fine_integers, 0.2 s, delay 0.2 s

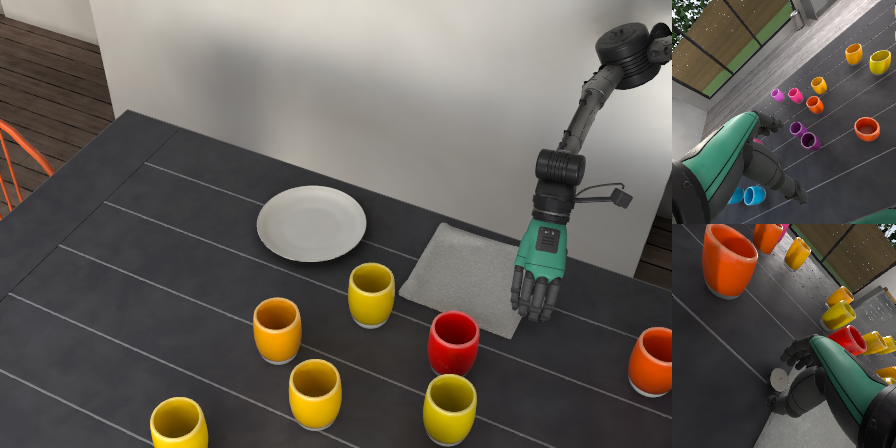R 427 -457 788, 0 0 -100, 98 20 0, 58, tips 15 11 124, 21 83 125, 4 84 125, -12 84 122, -27 86 109. L 424 -80 1160, 0 0 -100, -100 0 0, 96, tips 15 12 123, 21 -106 124, 4 -106 125, -13 -107 122, -28 -104 102. Camera 1415 -343 1858, -64 -32 -69, -45 89 0
42678,-45744,78826,-19845,-24342,67,5785,1478,1053,12425,2100,8323,12528,402,8354,12537,-1243,8384,12172,-2701,8585,10876,42353,-8005,115970,22214,-22203,3,9600,1505,1199,12309,2108,-10571,12422,398,-10625,12528,-1252,-10685,12156,-2814,-10442,10219

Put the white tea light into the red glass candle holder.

42678,-45765,77935,-19852,-24338,59,5805,1453,1068,12435,2096,8284,12573,404,8370,12540,-1247,8368,12171,-2702,8588,10874,42360,-8005,115967,22214,-22203,5,9600,1505,1199,12309,2108,-10571,12422,399,-10625,12528,-1252,-10685,12156,-2814,-10442,10219
